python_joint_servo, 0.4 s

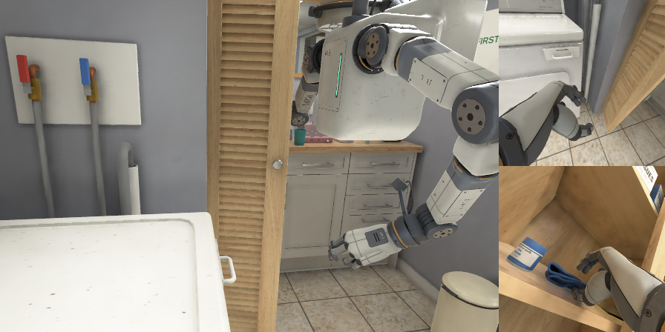R joints -9 44 10 90 52 14 -8, 524 -439 1131, 89 -14 -43, 42 -6 90, 38, tips 15 20 124, 24 73 126, 6 73 125, -10 40 66, -21 39 60. L joints -1 71 -103 103 81 50 7, 96 183 862, -1 -61 -79, -100 0 1, 45, tips 15 -17 124, 24 -77 125, 6 -77 125, -10 -40 66, -21 -39 60. Torso joints 738. Camera 471 789 1256, -19 -95 -26, -98 19 4
right.servo_j([-0.164, 0.765, 0.170, 1.572, 0.906, 0.249, -0.134])
right.gripper.move(0.038)
right.move_thumb(0.015, 0.020, 0.124)
right.move_index(0.024, 0.073, 0.126)
right.move_middle(0.006, 0.073, 0.125)
right.move_ring(-0.010, 0.040, 0.066)
right.move_little(-0.021, 0.039, 0.060)
left.servo_j([-0.016, 1.235, -1.796, 1.797, 1.421, 0.877, 0.117])
left.gripper.move(0.045)
left.move_thumb(0.015, -0.017, 0.124)
left.move_index(0.024, -0.077, 0.125)
left.move_middle(0.006, -0.077, 0.125)
left.move_ring(-0.010, -0.040, 0.066)
left.move_little(-0.021, -0.039, 0.060)
torso.move(0.738)

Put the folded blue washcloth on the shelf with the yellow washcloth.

right.servo_j([-0.310, 0.666, 0.371, 1.775, 0.922, 0.077, -0.209])
right.gripper.move(0.040)
right.move_thumb(0.015, 0.018, 0.125)
right.move_index(0.024, 0.072, 0.126)
right.move_ring(-0.010, 0.041, 0.066)
right.move_little(-0.021, 0.039, 0.059)
left.move_thumb(0.015, -0.016, 0.124)
left.move_middle(0.006, -0.078, 0.125)
left.move_little(-0.022, -0.039, 0.060)
